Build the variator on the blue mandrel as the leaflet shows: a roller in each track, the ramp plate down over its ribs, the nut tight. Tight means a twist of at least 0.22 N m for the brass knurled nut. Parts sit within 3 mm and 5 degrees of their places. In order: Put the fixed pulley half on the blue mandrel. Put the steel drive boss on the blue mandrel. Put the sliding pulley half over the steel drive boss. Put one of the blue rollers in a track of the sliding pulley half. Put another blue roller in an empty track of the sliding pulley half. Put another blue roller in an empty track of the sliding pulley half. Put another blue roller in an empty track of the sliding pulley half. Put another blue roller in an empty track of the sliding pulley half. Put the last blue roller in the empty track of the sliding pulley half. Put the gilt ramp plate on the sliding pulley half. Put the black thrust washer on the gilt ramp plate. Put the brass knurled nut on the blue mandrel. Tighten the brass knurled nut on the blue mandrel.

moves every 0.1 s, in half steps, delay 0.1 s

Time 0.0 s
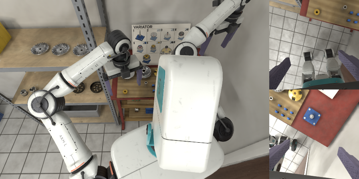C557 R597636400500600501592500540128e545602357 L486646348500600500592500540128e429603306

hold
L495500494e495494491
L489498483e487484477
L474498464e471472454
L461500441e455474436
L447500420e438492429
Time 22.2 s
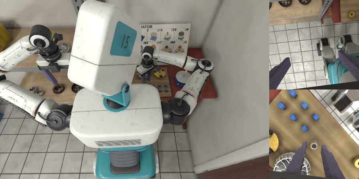C557 R516713406501600500422500438038e586650380 L419646357500600500600500505128e355613339

R500524500
R499516498
R499508498
R500504500
hold
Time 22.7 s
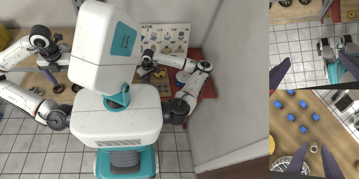C557 R516718406501600500421500438038e586652380 L419646357500600500600500505128e355613339

hold
R500500500500500500462
hold
hold
hold
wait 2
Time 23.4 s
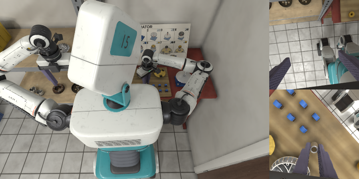C557 R516718406500600500421500438019e586652380 L419646357500600500600500505128e355613339

hold
hold
R504486499
R513470500497500500500
R538450503
R565438507500500500500
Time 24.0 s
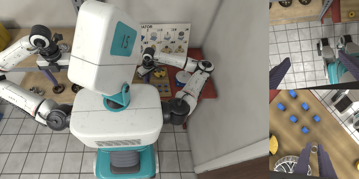C557 R520712407501600499422500438019e589650379 L419646357500600500600500505128e355613339

R590434510
R605434514
R613438517
R616446518
R620450520
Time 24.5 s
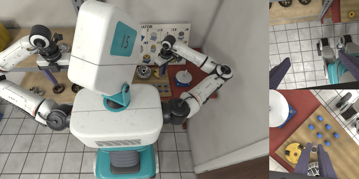C557 R548695410500600499422499438019e604643363 L419646357500600500600500505128e355613339

R621454521
R621460521
R615470519
R595484514
R570496508e509494480
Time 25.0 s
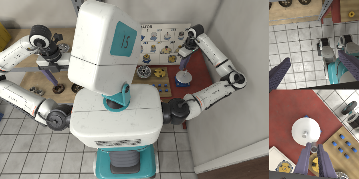C557 R579686415500600499422499438019e611641352 L419646357500600500600500505128e355613339

R538508506e506496488
R512514503
R501510502
R500504500
hold
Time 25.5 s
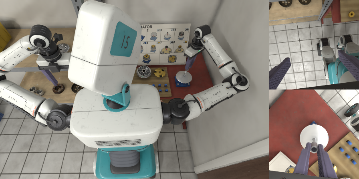C557 R584688416501600499422500438019e612641350 L419646357500600500600500505128e355613339

hold
R497502502
hold
R497506502
R498508501
R498508501
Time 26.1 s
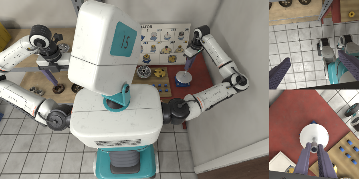C557 R583689416501600499422500438019e612641350 L419646357500600500600500505128e355613339

R500508500
hold
hold
hold
R500516500
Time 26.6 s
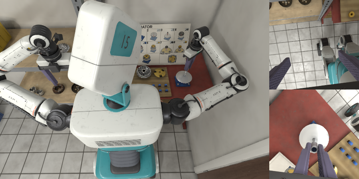C557 R583690416501600499422500438019e612642350 L419646357500600500600500505128e355613339

R500536500
R500552503
R500560503501500502515
R500550503
R500532503
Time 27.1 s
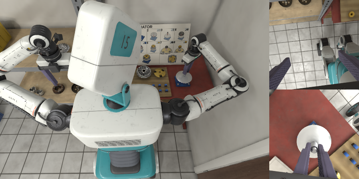C557 R583703416500600499422499438019e612645348 L419646357500600500600500505128e355613339

R500514503
hold
hold
hold
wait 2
R500486500500500497500
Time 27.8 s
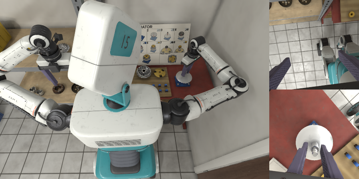C557 R583704417500600499422500438034e613645348 L419646357500600500600500505128e355613339

R497468500500500497540
R488442502499498498540
R474426505500498500540
R443426512500496500540
R417438517500494500540e464476561
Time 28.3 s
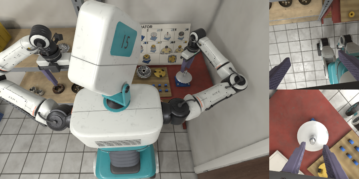C557 R577689418501600500423501437068e610642354 L419646357500600500600500505128e355613339

R395464522498492501540e457478568
R386488524498492501540
R382508525500492500529
R382518525500492500500
R384528528500492500500
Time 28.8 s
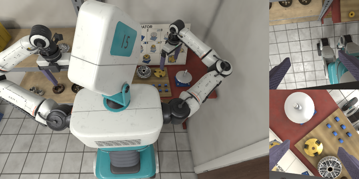C557 R546686424502600499428501431128e595639373 L419646357500600500600500505128e355613339

R388536530501492502500
R393548529501492502500
R400558525501492502500
R416568523501492502500
R437570517
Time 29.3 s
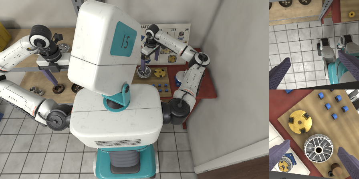C557 R518700432502600499433500426128e576644387 L419646357500600500600500505128e355613339

R465558510501498502500
R488540504
R498520501
hold
hold
